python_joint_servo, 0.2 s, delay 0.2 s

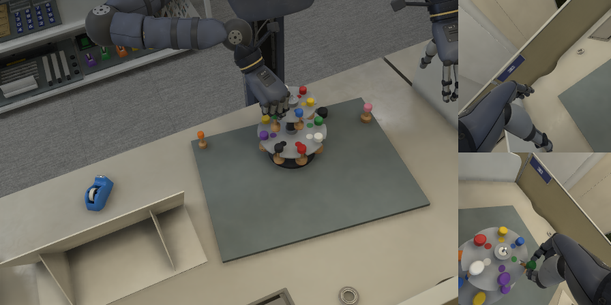R joints 95 50 -97 123 63 -60 51, 487 -113 228, -1 -1 -100, 86 50 -1, 7, tips 14 31 124, 15 60 125, 7 45 63, -10 42 56, -22 42 50. L joints 62 46 -39 109 51 -97 41, 570 250 303, 0 0 -100, -100 0 0, 96, tips 15 12 123, 21 -106 124, 4 -106 125, -13 -107 122, -28 -104 102. Torso joints 679. Camera 1249 -313 1045, -63 6 -77, 21 97 -10
right.servo_j([1.657, 0.878, -1.690, 2.153, 1.104, -1.055, 0.892])
right.gripper.move(0.007)
right.move_thumb(0.014, 0.031, 0.124)
right.move_index(0.015, 0.060, 0.125)
right.move_middle(0.007, 0.045, 0.063)
right.move_ring(-0.010, 0.042, 0.056)
right.move_little(-0.022, 0.042, 0.050)
left.servo_j([1.077, 0.811, -0.684, 1.906, 0.895, -1.691, 0.714])
left.gripper.move(0.096)
left.move_thumb(0.015, 0.012, 0.123)
left.move_index(0.021, -0.106, 0.124)
left.move_middle(0.004, -0.106, 0.125)
left.move_ring(-0.013, -0.107, 0.122)
left.move_little(-0.028, -0.104, 0.102)
torso.move(0.679)

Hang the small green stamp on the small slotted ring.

right.servo_j([1.654, 0.840, -1.699, 2.182, 1.065, -1.077, 0.964])
right.gripper.move(0.000)
right.move_thumb(0.016, 0.046, 0.120)
right.move_index(0.018, 0.047, 0.120)
right.move_middle(0.006, 0.044, 0.064)
right.move_ring(-0.011, 0.043, 0.056)
left.servo_j([1.070, 0.813, -0.685, 1.908, 0.891, -1.685, 0.715])
torso.move(0.683)
